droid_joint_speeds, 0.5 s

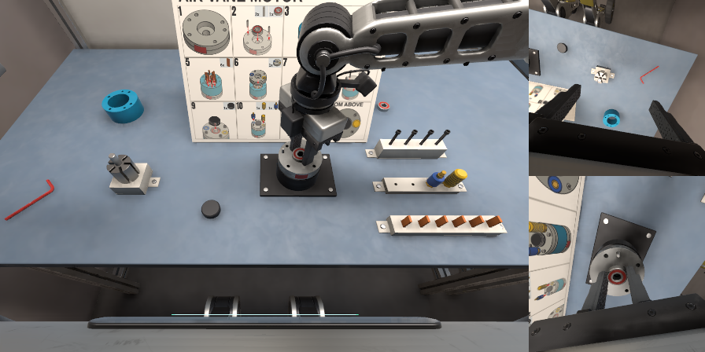R joints 94 28 -103 108 -90 78 139, 394 -71 82, 0 0 -100, -86 -51 0, 31. L joints 118 75 -84 116 -67 116 -133, 323 332 303, 0 0 -100, 0 100 0, 110. Torso joints 378. Base. Head 0 57. Camera 109 0 438, 54 0 -84, 0 -100 0

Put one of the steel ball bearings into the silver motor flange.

[0.00, 0.02, 0.00, 0.02, 0.00, 0.00, -0.04, 1.00, 0.00, 0.00, 0.00, 0.00, 0.00, 0.00, 0.00, 0.00, 0.000, 0.000, 0.000, 0.000, 0.00, 0.00]
